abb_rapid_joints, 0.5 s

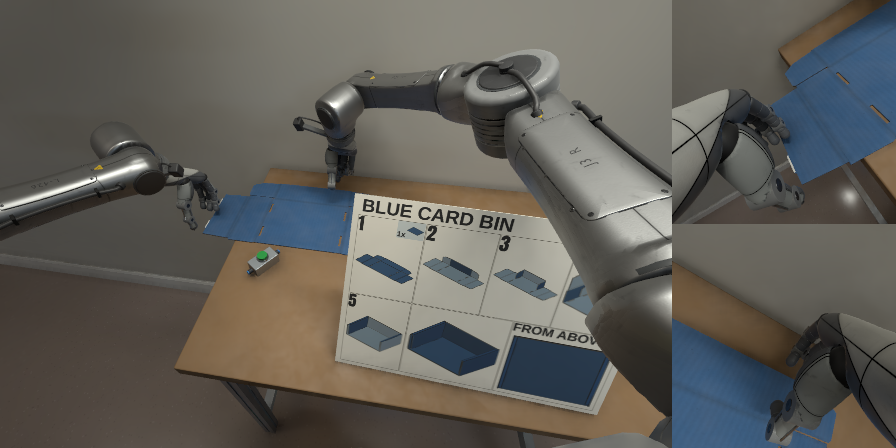R joints 89 30 -102 48 -83 62 -119, 763 -104 874, -31 14 -94, 86 -39 -35, 30, tips 14 19 122, 16 82 123, 6 47 80, -11 44 71. L joints 61 57 -67 98 70 -57 40, 695 222 880, -24 -7 -97, -92 33 21, 63, tips 12 -11 134, 25 -90 136, 6 -91 136, -11 -91 131. Torso joints 708. Base. Head -9 47. Camera 136 -11 1406, 67 -10 -73, -15 -99 0
T_ROB_R: MoveAbsJ [88.8,30.4,-101.9,47.7,-83.2,61.7,-119.1], vmax, fine, tool0;
T_ROB_R: g_MoveTo 29.9;
T_ROB_R: Set_thumb [14.4,18.6,122.2];
T_ROB_R: Set_index [16.4,82.3,123.2];
T_ROB_R: Set_middle [6.5,47.1,80.2];
T_ROB_R: Set_ring [-10.8,43.8,71.3];
T_ROB_L: MoveAbsJ [61.2,56.9,-67.1,98.1,70.0,-57.4,39.5], vmax, fine, tool0;
T_ROB_L: g_MoveTo 63.3;
T_ROB_L: Set_thumb [12.1,-11.1,134.1];
T_ROB_L: Set_index [24.6,-90.2,135.8];
T_ROB_L: Set_middle [6.2,-91.0,135.6];
T_ROB_L: Set_ring [-11.1,-91.4,131.1];
Set_torso [708.3];
Set_base [0.0,0.0,0.0];
Set_head [-8.6,47.0];

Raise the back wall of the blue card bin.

T_ROB_R: MoveAbsJ [87.3,29.9,-102.0,46.5,-83.6,60.5,-120.1], vmax, fine, tool0;
T_ROB_R: g_MoveTo 30.1;
T_ROB_R: Set_thumb [14.3,18.2,122.5];
T_ROB_R: Set_index [16.3,82.4,123.1];
T_ROB_R: Set_middle [6.4,47.1,80.3];
T_ROB_R: Set_ring [-10.7,43.9,71.4];
T_ROB_L: MoveAbsJ [60.2,54.6,-68.1,95.9,67.6,-56.5,40.3], vmax, fine, tool0;
T_ROB_L: g_MoveTo 63.5;
T_ROB_L: Set_thumb [11.9,-11.1,134.1];
T_ROB_L: Set_middle [6.1,-91.2,135.2];
T_ROB_L: Set_ring [-11.1,-91.8,131.2];
Set_base [0.1,0.2,0.0];
